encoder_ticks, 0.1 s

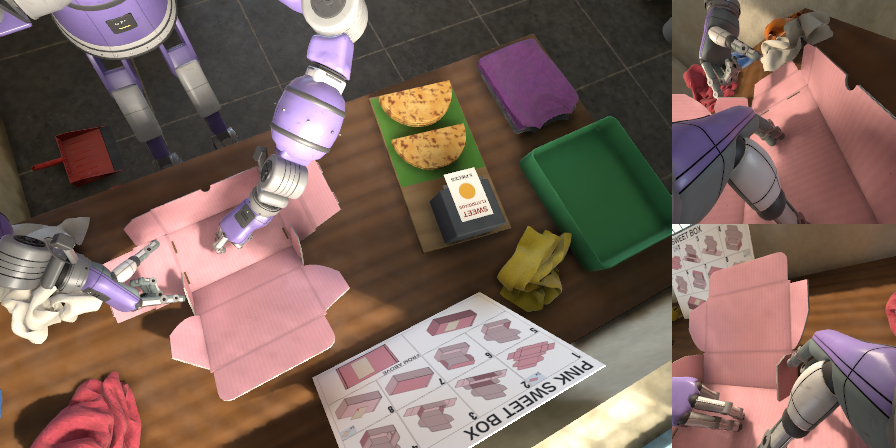R joints 87 60 -65 101 86 -42 57, 553 -141 90, -13 75 -65, 97 -5 -25, 72, tips 15 -12 123, 16 105 124, 6 44 74, -10 40 66. L joints 126 29 -124 88 -46 29 124, 525 23 15, 2 -3 -100, -12 99 -3, 96, tips 15 12 122, 23 -106 124, 6 -106 125, -10 -40 66. Torso joints 374. Base. Camera 776 39 843, -20 20 -96, 49 87 8
3036,2725,1310,3199,3032,1566,2700,72,15,-12,123,16,105,124,6,44,74,-10,40,66,3485,2378,639,3047,1525,2376,3459,96,15,12,122,23,-106,124,6,-106,125,-10,-40,66,374,0,0,2048

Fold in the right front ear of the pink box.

3026,2769,1341,3178,3116,1547,2609,72,15,-12,123,16,106,123,6,44,74,-10,40,66,3478,2355,621,3026,1520,2378,3473,96,17,8,123,23,-106,124,2,-107,127,-9,-40,66,373,0,0,2048
